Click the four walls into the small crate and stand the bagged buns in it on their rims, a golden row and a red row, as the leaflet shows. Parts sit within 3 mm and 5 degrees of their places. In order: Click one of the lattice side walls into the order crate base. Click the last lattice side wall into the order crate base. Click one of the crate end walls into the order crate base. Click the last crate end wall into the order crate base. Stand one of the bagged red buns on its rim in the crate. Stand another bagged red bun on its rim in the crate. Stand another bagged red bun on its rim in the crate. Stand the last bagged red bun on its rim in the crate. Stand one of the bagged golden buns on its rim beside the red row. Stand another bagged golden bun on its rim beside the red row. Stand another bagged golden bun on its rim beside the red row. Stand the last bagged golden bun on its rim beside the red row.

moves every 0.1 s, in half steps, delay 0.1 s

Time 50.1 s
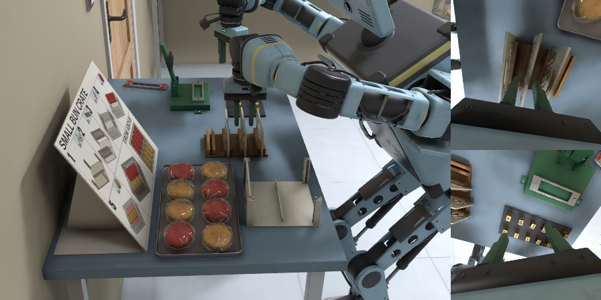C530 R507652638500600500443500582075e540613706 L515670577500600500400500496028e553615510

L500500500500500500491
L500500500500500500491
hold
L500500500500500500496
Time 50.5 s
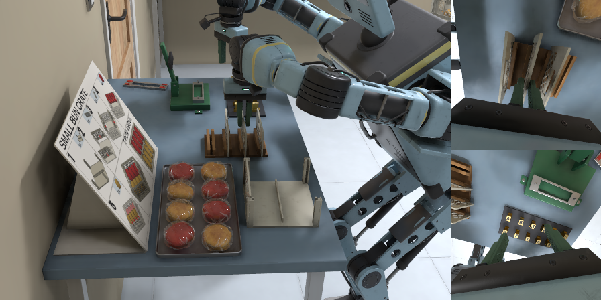C530 R507652638500600500443500582075e540613706 L515670577500600500400500496010e553615510

hold
L500500500500500500497
hold
hold
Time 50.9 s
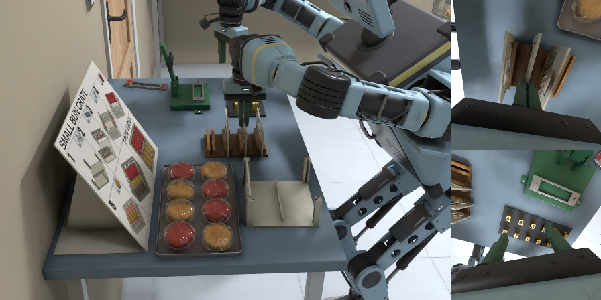C530 R507652638500600500443500582075e540613706 L515670577500600500400500496003e553615510

L500492500
L500478500
L500456500
L499432497
L503416490e517456502
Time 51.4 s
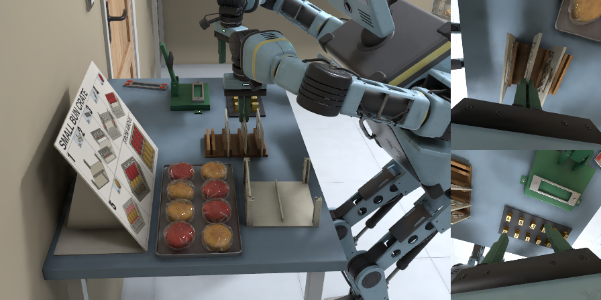C530 R507652638500600500443500582075e540613706 L515665577500600500400500496003e554613510

L511412479e523452492
L529430454
L546464422
L554490402
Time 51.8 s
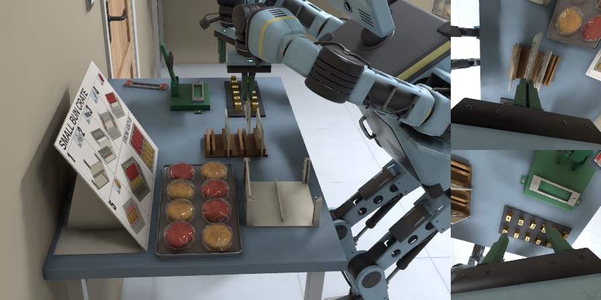C530 R507652638500600500443500582075e540612706 L518648572499600500400499496003e559604507

L557498397499502497500
L557498401e558506406
L556498403e565508412
L557498401498502499500e572514416
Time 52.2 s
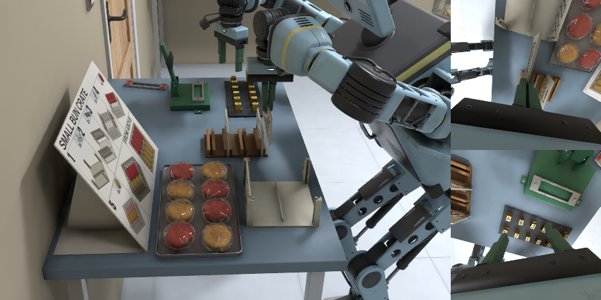C530 R507652638500600500443500582075e540612706 L530646550500600500400500497003e570605485

L556502398e576522420
L556500398500502500500e580524425
L557498401e586526432
L553500408e582528444
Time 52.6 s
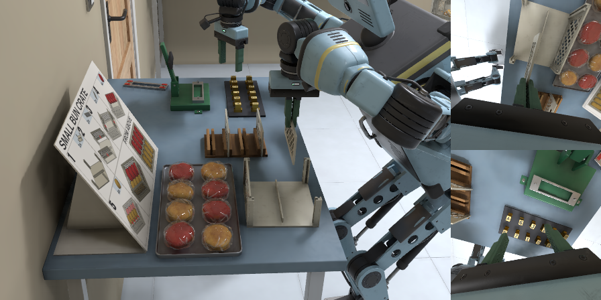C530 R507652638500600500443500582075e540612706 L542646528499600500400499498003e587609467

L547504419499502497500e573530455
L534512441e553524469
L516524470
L503524490
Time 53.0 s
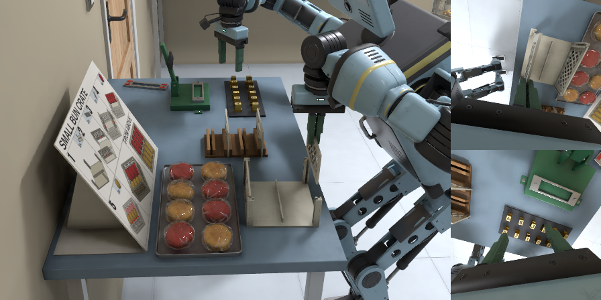C530 R507652638500600500443500582075e540612706 L552647511500600500400500499003e603615457

hold
hold
hold
hold
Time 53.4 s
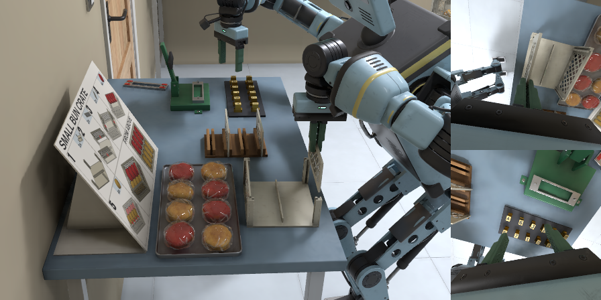C530 R507652638500600500443500582075e540612706 L553650510500600500400500499003e604617456

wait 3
L498508499
L498516499
L499518497
L501520498
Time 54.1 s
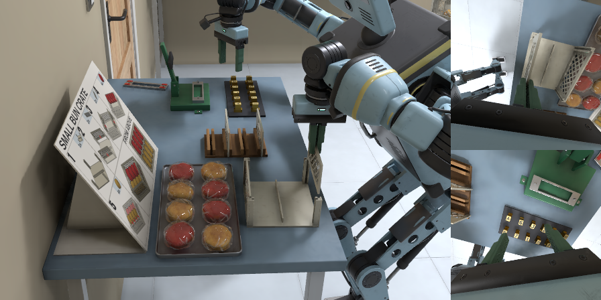C530 R507652638500600500443500582075e540612706 L552652510500600500400500499003e604617456

L500532500
L500544500
L499554502
L499558502
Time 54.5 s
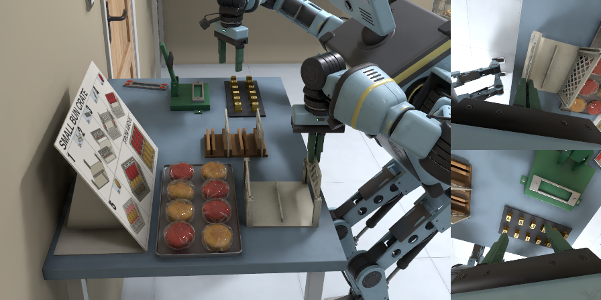C530 R507652638500600500443500582075e540612706 L552659510500600500400500499003e604620455

L497550501e505514496
L498536499
L500524500
L502518501
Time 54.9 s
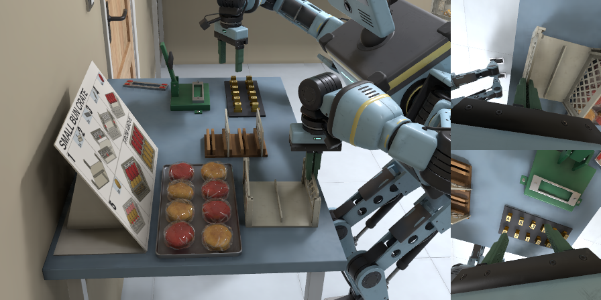C530 R507652638500600500443500582075e540613706 L552670510500600500400500499003e605624454

L503512499
hold
L503504499
L503496499
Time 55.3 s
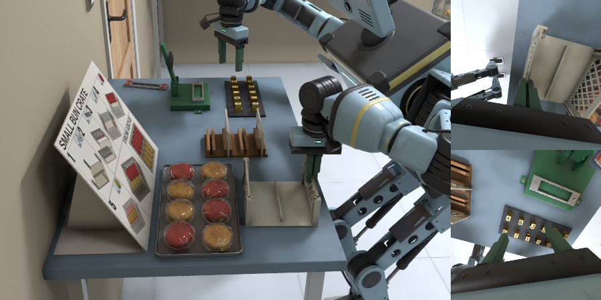C530 R507652638500600500443500582075e540613706 L552671510500600500400500499003e605625454

L503490499
L501486498
hold
hold
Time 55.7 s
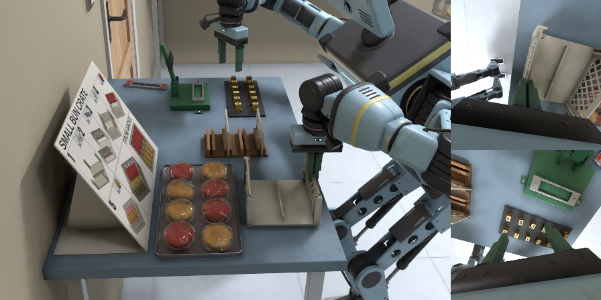C530 R507652638500600500443500582075e540613706 L553669509501600500400501499003e605624454

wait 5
L500502500
L500506500
L500508500
L498506499499500502525
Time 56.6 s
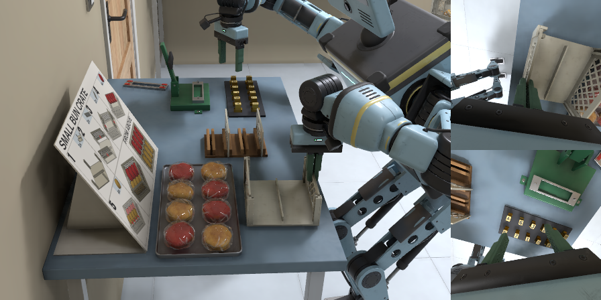C530 R507652638500600500443500582075e540613706 L553670509500600500400500499003e605625454

L498504499
hold
hold
hold
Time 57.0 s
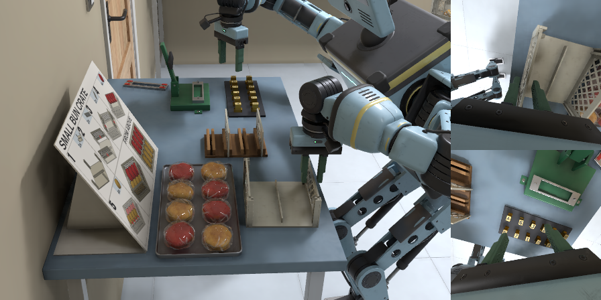C530 R507652638500600500443500582075e540613706 L552671509500600500400500499028e605625454

hold
L500482500
L499464502
L488446514
L477440531
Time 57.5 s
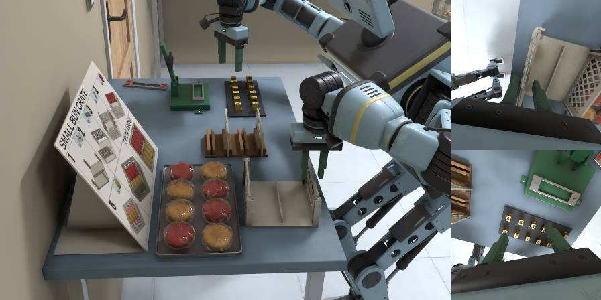C530 R507652638500600500443500582075e540613706 L552667509500600500400500499028e605624454

L454458557501498498500e433460537
L436484579e411464553
L429498591500498500500e403472564
L433498596e408478571
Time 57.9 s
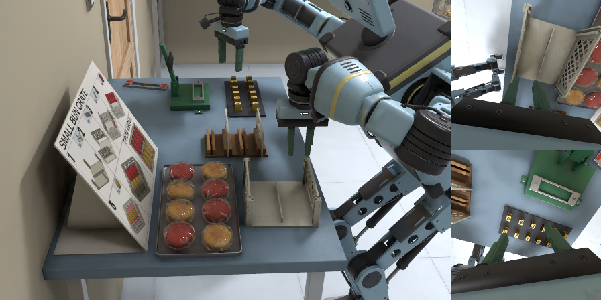C530 R507652638500600500443500582075e540612706 L543658521500600500400500498028e591616462

L435494597e414480577
L433496596e420484582
L432496595501498503500e428486589
L430498594e433492593
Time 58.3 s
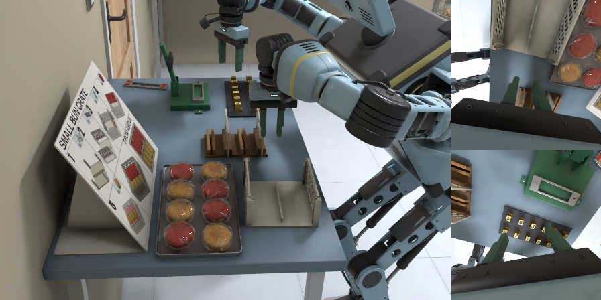C530 R507652638500600500443500582075e540612706 L528657542501600500400501498028e572611479

L431496597e438494601
L430496599e446496607
L432500595500498500500
L436504586
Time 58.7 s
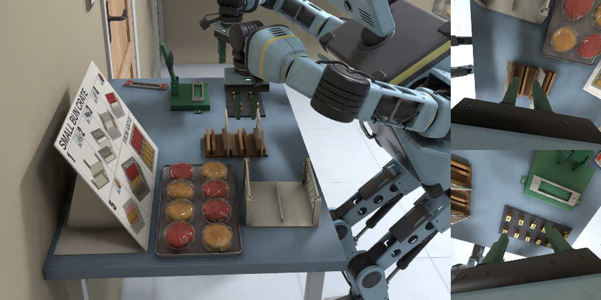C530 R507652638500600500443500582075e540613706 L514657563500600500400500497028e558610501

L457530556
L480554525
L493558505
L498548499
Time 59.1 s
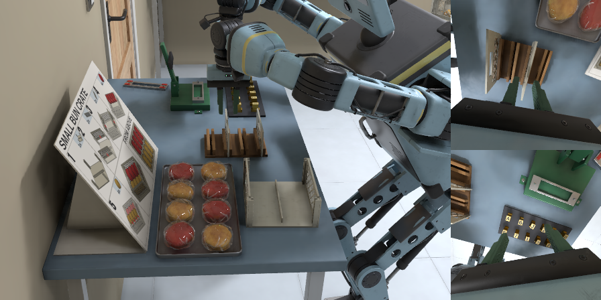C530 R507652638500600500443500582075e540613706 L504663577501600500400501496028e552614517

L498532499
L500518500
hold
L499502497
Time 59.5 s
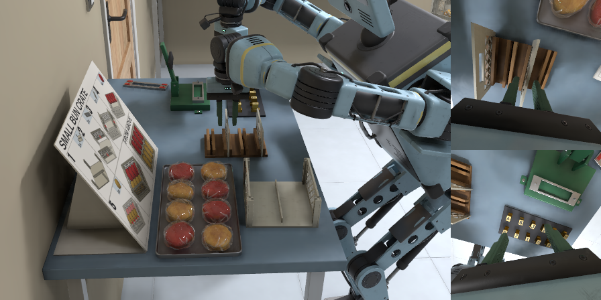C530 R507652638500600500443500582075e540613706 L504670577500600500400500496028e551618516

hold
L500500500
hold
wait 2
L500500500500500500491
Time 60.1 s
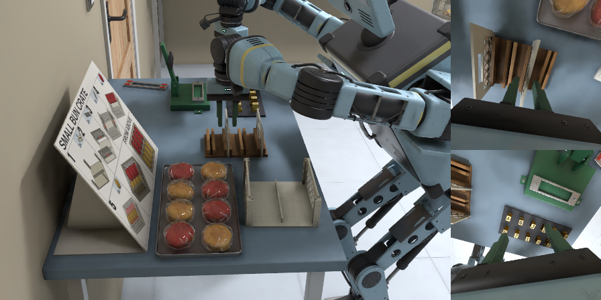C530 R507652638500600500443500582075e540613706 L504670576500600500400500496028e551618516

hold
L500500500500500500491
hold
L500500500500500500494
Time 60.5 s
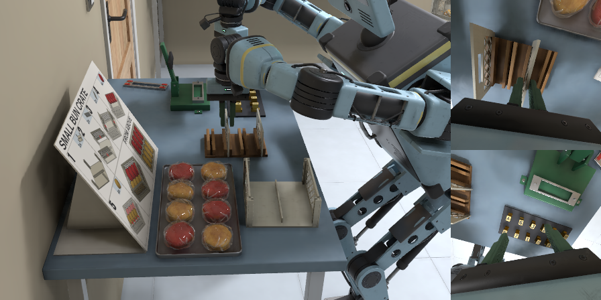C530 R507652638500600500443500582075e540613706 L504670576500600500400500496014e551618516

hold
L500500500500500500497
hold
hold
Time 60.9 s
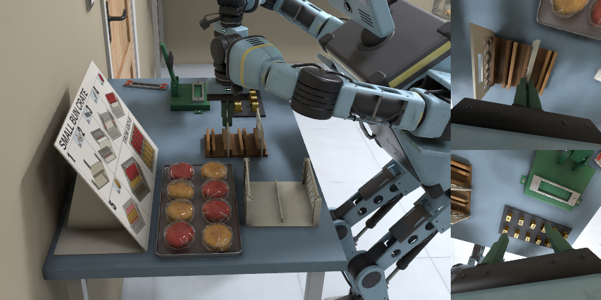C530 R507652638500600500443500582075e540613706 L504670576500600500400500496003e551618516

hold
L500492500
L500476500
L499450502
L500422500
L504410493500492500500
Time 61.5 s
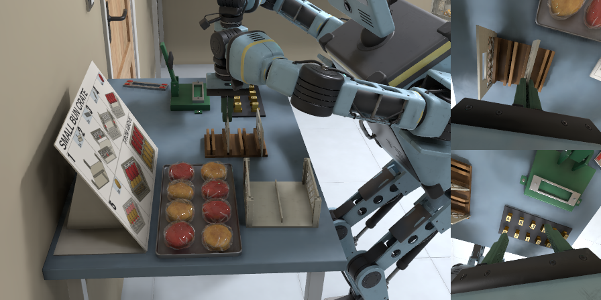C530 R507652638500600500443500582075e540613706 L504665576500600500400500496003e552616516

L514416478500480500500e519450490
L524440459500464500500
L534472441500448500500
L536494431500440500500
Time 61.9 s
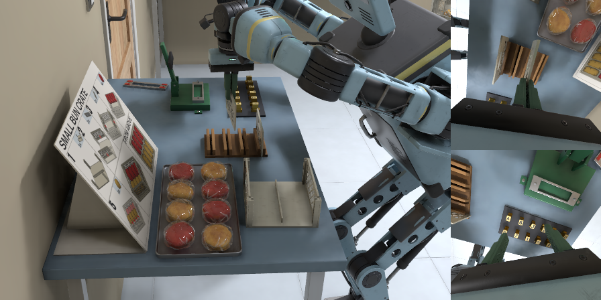C530 R507652638500600500443500582075e540612706 L507647572500600500402500481003e556606513

L537496429500438500500
L540498428501438498500
L542498429501438498500e544486433
L542498429498436499500
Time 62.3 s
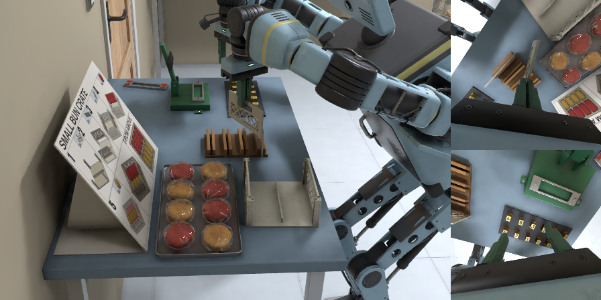C530 R507652638500600500443500582075e540612706 L515647556499600500421500439003e563604497

L541498431498436499500
L540498433500438500500
L541498431501438498500
L539500435501440498500
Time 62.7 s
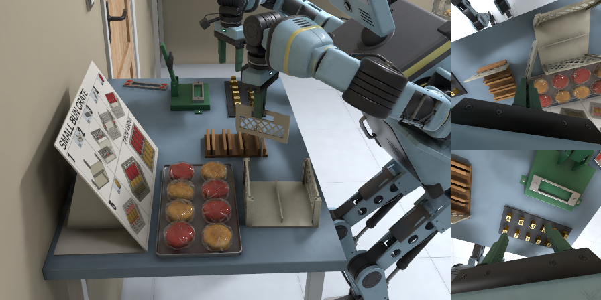C530 R507652638500600500443500582075e540612706 L524646541499600500458500409003e574601483

L534504439498444499500
L526512455498458499500e533514463
L514522478500478500500e512524477
L504524493
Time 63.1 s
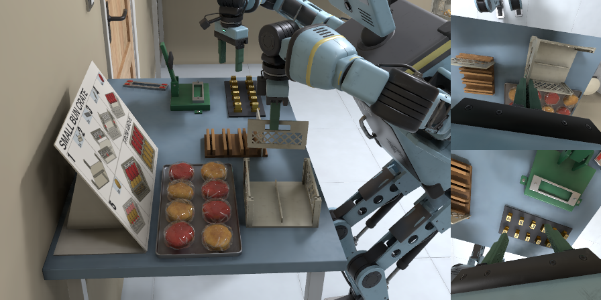C530 R507652638500600500443500582075e540612706 L531647528500600500497500400003e584603473

hold
L500502500
hold
hold
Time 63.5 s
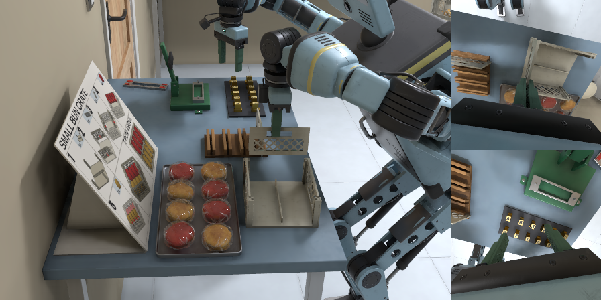C530 R507652638500600500443500582075e540613706 L532650527500600500500500400003e584605471

hold
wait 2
L499508502
L499516502
L499520502
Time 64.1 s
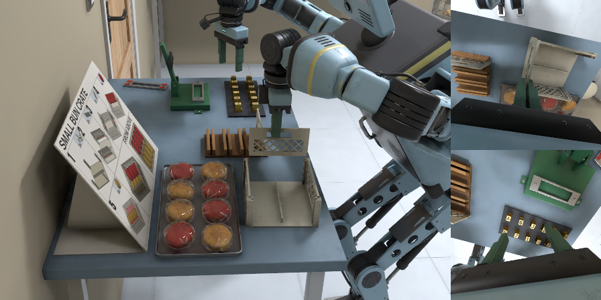C530 R507652638500600500443500582075e540613706 L532652528500600500500500400003e584606471

L499522502
L500532500
L500544500
L501556498
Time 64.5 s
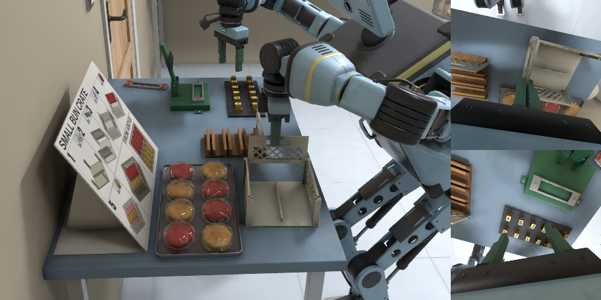C530 R507652638500600500443500582075e540613706 L532658528500600500500500400003e583608471

L501560498
L501550498
L500534500
L500524500e497504501
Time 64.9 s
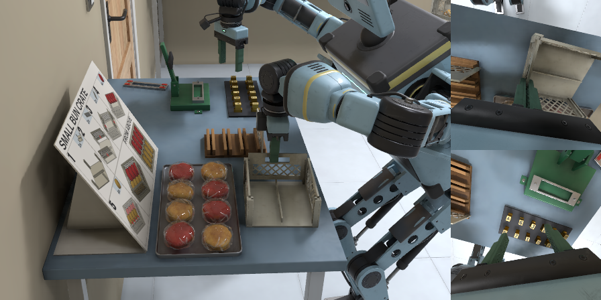C530 R507652638500600500443500582075e540613706 L532669527500600500500500400003e582613469

L500518500
L500512500
hold
L500506500
L500500500
L500494500
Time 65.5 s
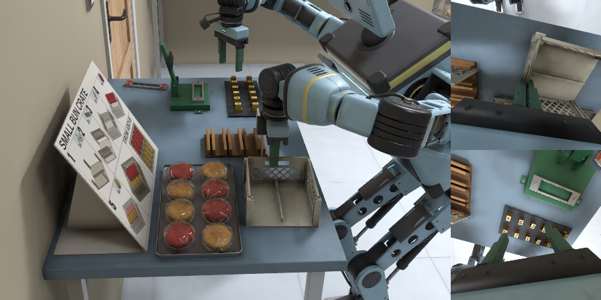C530 R507652638500600500443500582075e540613706 L532671528500600500500500400003e582614469

L500488500
hold
hold
hold
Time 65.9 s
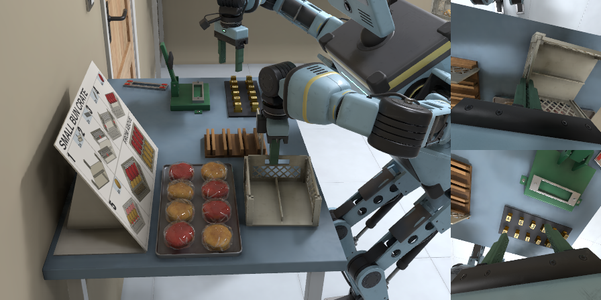C530 R507652638500600500443500582075e540613706 L532670528500600500500500400003e582614469

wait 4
L500502500
L501504498
L503506499
L502506501498500499525
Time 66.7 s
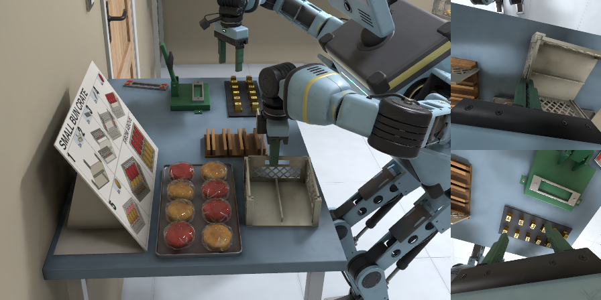C530 R507652638500600500443500582075e540613706 L532670527500600501500501400003e582614469

hold
hold
hold
hold
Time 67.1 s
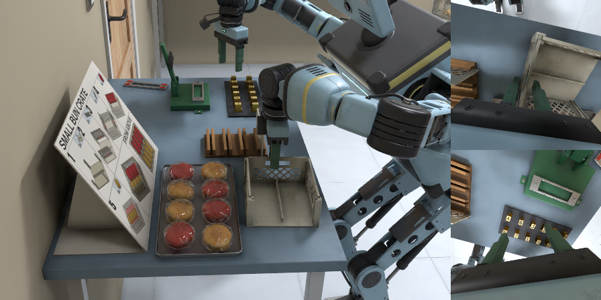C530 R507652638500600500443500582075e540613706 L532671528500600500500500400028e582614469

hold
L500484500
L499466502500502500500
L497446514500512500500
L496438529500524500500
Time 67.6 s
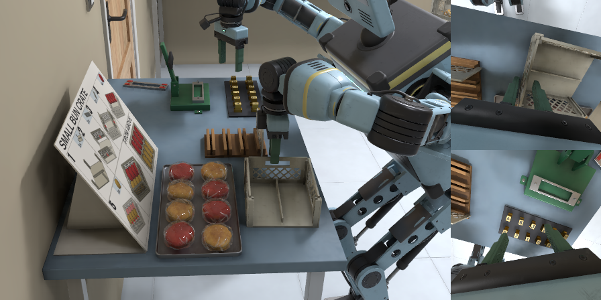C530 R507652638500600500443500582075e540613706 L532666528500600500499500400028e582613469

L493456553500546500500e472474535
L490484574500564500500e457484547
L490496583500572500500e450496553
L492498584500574500500e449502554
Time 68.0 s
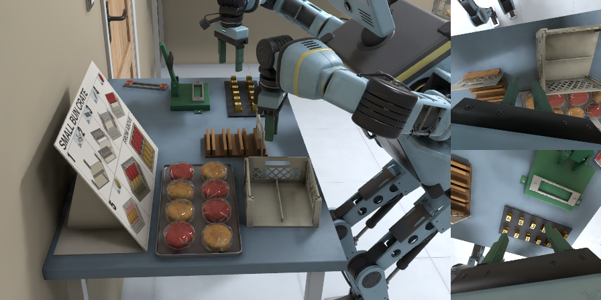C530 R507652638500600500443500582075e540612706 L530658541500600500461500408028e576608477

L492496584500574500500e451502558
L493498587500574500500e453502563
L493498587500574500500e455504564
L492496584502574501500e459506564
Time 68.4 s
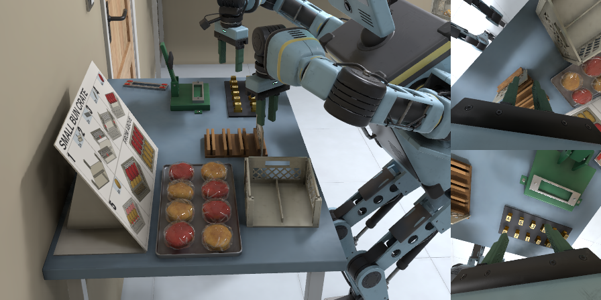C530 R507652638500600500443500582075e540613706 L528658560500600499418500443028e565608490

L492500579503570499500e464510564
L491508572500562500500e470512561
L493526548500544500500
L497548523500522500500
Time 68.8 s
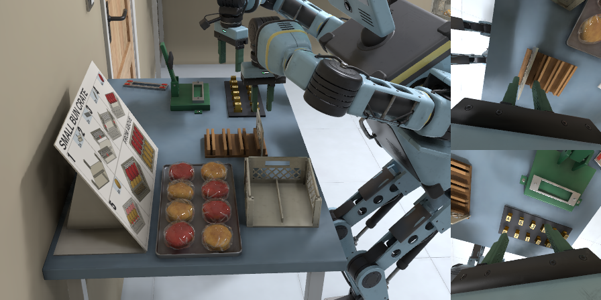C530 R507652638500600500443500582075e540612706 L527659576500600500401500489028e557610504

L499552506502508501500
L501546498
L502532496
L501518498
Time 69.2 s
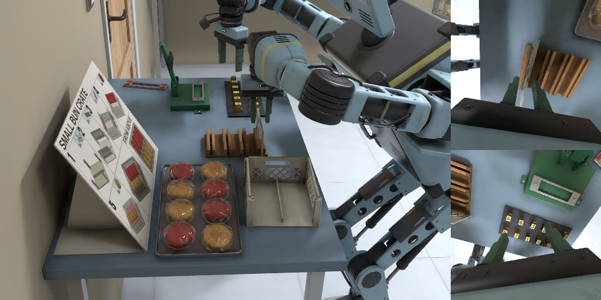C530 R507652638500600500443500582075e540613706 L527669578500600500400500496028e554616506

L500506500
hold
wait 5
L497500501
hold
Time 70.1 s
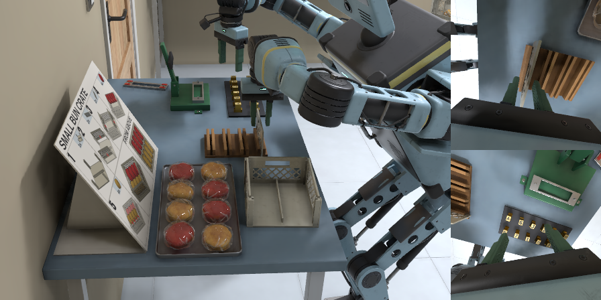C530 R507652638500600500443500582075e540613706 L527670578500600500400500495028e554617505

L499500502
L500500500500500500491
L500500500
L500500500500500500491
